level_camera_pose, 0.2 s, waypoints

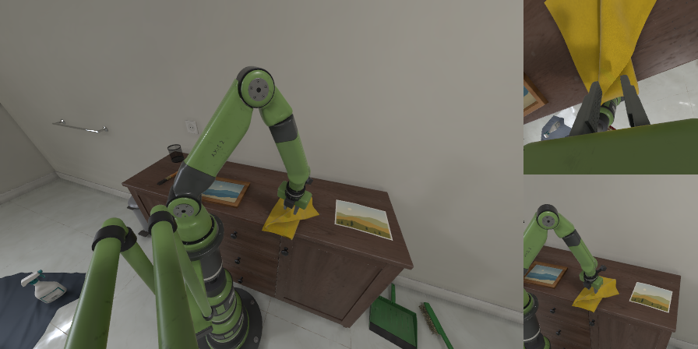R 116 522 496, 2 96 27, 85 13 -52, 32. Camera 604, 0 57 82, 100 0 0
R529631374502596527585513448032

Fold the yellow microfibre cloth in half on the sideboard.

R541630378514596526576506436032
